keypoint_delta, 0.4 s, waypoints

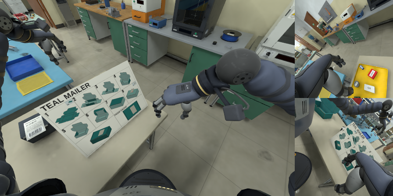R 81 334 201, 0 100 0, -98 0 18, 66, tips 15 6 125, 23 87 125, 7 87 125, -10 40 66, -21 39 59. L -403 269 475, -2 99 14, 7 14 -99, 71, tips 15 -4 125, 24 -90 125, 7 -90 125, -10 -40 67, -22 -39 59. Base. Head 2 50. Camera 587, 0 77 64, 100 0 0

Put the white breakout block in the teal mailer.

R499500500500500500500500500t500500500i500500500m500500500r500500500l499500500 L487641523463493477552511473t500501500i500499500m500499500l500500500 B500500500
